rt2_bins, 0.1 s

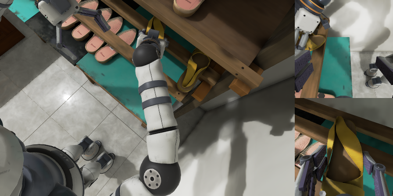R 617 30 210, 66 34 -67, 45 -89 0, 71. L 425 127 288, 0 -79 -61, -100 0 0, 120. Camera 296 -158 726, 24 11 -96, 64 -76 7

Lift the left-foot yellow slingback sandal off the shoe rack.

0 119 127 129 129 128 142 124 128 128 128 128 128 128 0
